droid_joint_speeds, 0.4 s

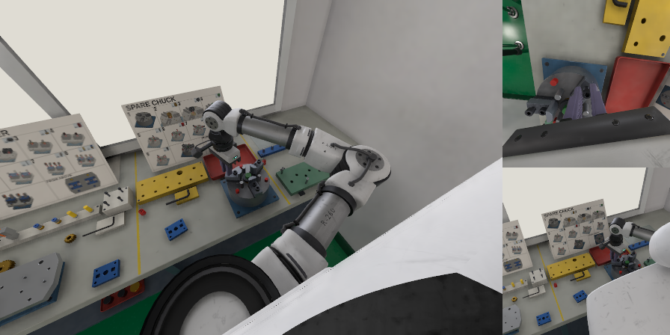R joints 78 94 -83 119 97 -94 -68, 640 -128 983, 0 0 -100, 94 34 0, 15. Torso joints 666. Base. Head -26 49. Camera 241 -34 1455, 60 -29 -75, -44 -90 0

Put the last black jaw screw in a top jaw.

[0.00, -0.02, -0.04, 0.00, -0.04, 0.02, 0.10, 1.00, 0.000, 0.000, 0.000, 0.000, 0.00, 0.00]
